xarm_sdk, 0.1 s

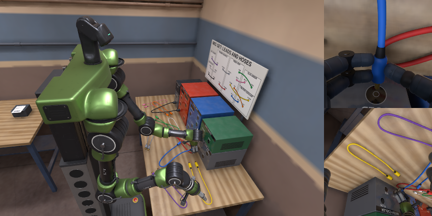R 432 -267 222, 24 30 -93, -78 62 0, 126, tips 0 -75 145, 12 74 147, -12 74 147. L 624 146 42, 13 -1 -99, 0 100 -1, 11, tips 0 15 128, 12 -13 130, -12 -12 130. Base. Camera 156 -703 1061, 19 80 -56, 98 -20 4
right.set_servo_cartesian([432.4, -266.6, 222.2, 180.0, 22.3, -128.5])
right.set_gripper_position(850)
right.move_thumb(0.0, -75.0, 145.5)
right.move_index(11.5, 73.9, 146.6)
right.move_middle(-11.5, 73.9, 146.8)
left.set_servo_cartesian([624.2, 146.3, 41.7, -179.7, 7.4, 179.9])
left.set_gripper_position(74)
left.move_thumb(0.0, 15.4, 128.3)
left.move_index(11.5, -12.8, 129.7)
left.move_middle(-11.5, -12.4, 129.6)
base.move(0.0, 0.0, 0.0)

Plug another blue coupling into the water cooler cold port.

right.set_servo_cartesian([432.2, -266.7, 222.2, 179.9, 22.3, -128.5])
right.move_index(11.5, 73.8, 146.7)
right.move_middle(-11.5, 73.8, 146.9)
left.set_servo_cartesian([630.8, 146.0, 40.9, -179.7, 7.6, 179.8])
left.set_gripper_position(0)
left.move_thumb(0.0, 8.1, 124.0)
left.move_index(11.5, -6.6, 125.9)
left.move_middle(-11.5, -7.3, 126.7)
base.move(0.0, -0.1, 0.0)
